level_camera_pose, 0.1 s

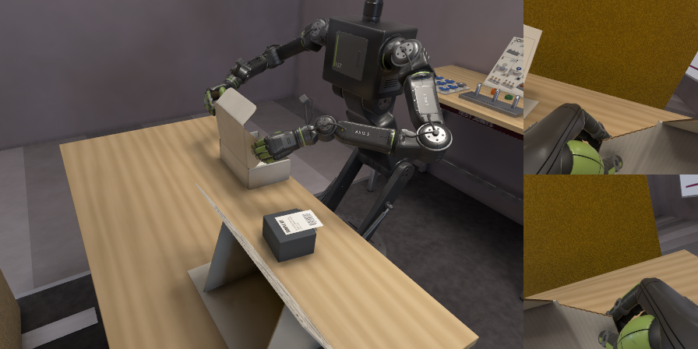R -160 540 1313, 7 53 -84, -98 -12 -16, 0, tips 16 41 124, 21 53 126, 4 52 125, -13 50 122, -27 49 109. L 0 543 1021, -67 54 51, 66 11 75, 0, tips 16 -42 124, 18 -54 125, 4 -52 125, -13 -50 122, -28 -50 109. Base. Camera 729, 2 53 85, 100 -3 0
R460635578507553416402488484000t500500500i500500500m500500500r500500500l500500500 L500636505433554551566511575000t500500500i500500500m500500500r500500500l500500500 B500500500

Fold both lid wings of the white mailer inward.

R461635579492551414401489502000t505535479i498476488m501490495r501493497l500501500 L501636506425553540552509585000t505465480i502520491m501512494r501506497
